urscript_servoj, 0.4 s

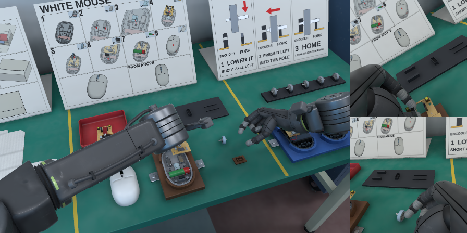R joints 93 67 -112 143 -150 45 -45, 415 -96 66, 6 75 -66, 96 -23 -17, 18, tips 13 18 104, 13 61 105, 5 36 62, -9 34 55, -18 33 50. L joints 97 43 -103 122 54 -61 87, 494 59 68, -1 -22 -98, -99 13 -1, 0, tips 13 -30 104, 14 -47 105, 6 -38 53, -8 -35 48, -18 -35 43. Torso joints 600. Camera 123 236 596, 60 -30 -74, -47 -88 -3
servoj([1.6317, 1.1740, -1.9472, 2.4966, -2.6189, 0.7841, -0.7824]) # right
rq_move(198) # right
set_thumb([0.013, 0.018, 0.104]) # right
set_index([0.013, 0.061, 0.105]) # right
set_middle([0.005, 0.036, 0.062]) # right
set_ring([-0.009, 0.034, 0.055]) # right
set_little([-0.018, 0.033, 0.050]) # right
servoj([1.6961, 0.7472, -1.7927, 2.1255, 0.9348, -1.0613, 1.5270]) # left
rq_move(255) # left
set_thumb([0.013, -0.030, 0.104]) # left
set_index([0.014, -0.047, 0.105]) # left
set_middle([0.006, -0.038, 0.053]) # left
set_ring([-0.008, -0.035, 0.048]) # left
set_little([-0.018, -0.035, 0.043]) # left
set_torso([0.600])

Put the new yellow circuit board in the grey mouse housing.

servoj([1.6315, 1.1730, -1.9471, 2.4962, -2.6189, 0.7855, -0.7819]) # right
rq_move(199) # right
set_little([-0.017, 0.033, 0.050]) # right
servoj([1.6833, 0.8359, -1.8089, 2.2086, 0.9012, -1.0590, 1.5150]) # left
set_thumb([0.013, -0.038, 0.102]) # left
set_index([0.015, -0.038, 0.102]) # left
set_middle([0.006, -0.038, 0.052]) # left
set_ring([-0.008, -0.035, 0.047]) # left
set_little([-0.017, -0.035, 0.043]) # left
